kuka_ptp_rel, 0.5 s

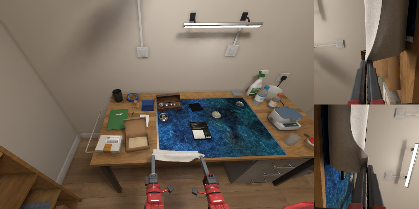R joints 8 -10 18 26 26 6 95, 497 -261 871, 100 4 -3, 3 0 100, 2. L joints 7 -12 -28 22 -67 11 98, 509 5 872, 100 0 -3, -3 0 -100, 2. Torso joints 728. Camera 164 -4 1601, 73 -3 -68, -4 -100 0

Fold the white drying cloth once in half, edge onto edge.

R: PTP_REL {A1 -1.53, A2 0.19, A3 -0.79, A4 -0.76, A5 -1.71, A6 0.63, A7 0.83}
R: GRIP(0.0)
L: PTP_REL {A1 2.72, A2 0.02, A3 1.12, A4 -0.70, A5 1.19, A6 0.49, A7 -0.64}
L: GRIP(0.0)
SET_torso({t1 24.7})
